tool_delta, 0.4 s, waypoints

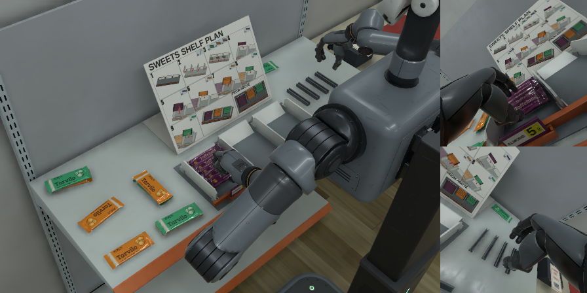R 395 1041 1383, 0 100 0, -66 0 75, 42, tips 17 17 124, 26 76 125, 6 76 125, -13 40 67. L 56 1141 981, -31 87 38, 58 49 -65, 42, tips 17 -18 124, 26 -76 125, 6 -76 125, -13 -40 66. Base. Camera 1194, 2 73 69, 100 -3 0

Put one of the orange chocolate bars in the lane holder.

R500500500500500500501t500500500i501500500m500500500r500500499 L500486461500500500501t500500500i500500500m500500500r500500500 B500500500
